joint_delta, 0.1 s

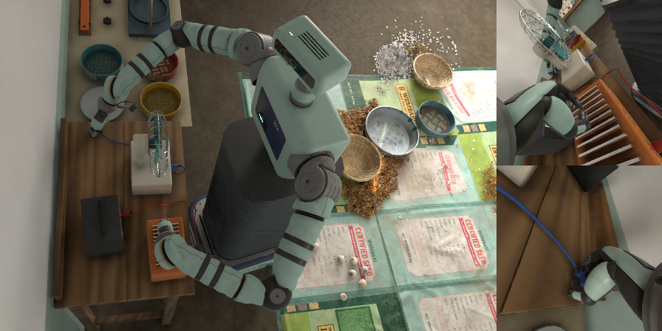R joints 39 56 -53 79 75 -37 -11, 554 -322 -3, 17 -17 -97, 72 69 0, 3, tips 15 28 89, 16 50 90, 5 36 61. L joints 45 55 -41 100 121 -86 -24, 441 168 135, -4 2 -100, 0 100 2, 1, tips 15 -29 91, 16 -49 92, 6 -37 63. Torso joints 310. Base. Camera 609 563 1469, -32 -36 -87, -92 34 20

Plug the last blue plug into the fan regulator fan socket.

R500499499498499501499497t501507498i501493498m500500496 L501500500500500500500500t500500500i500500500m500500500 B500500500
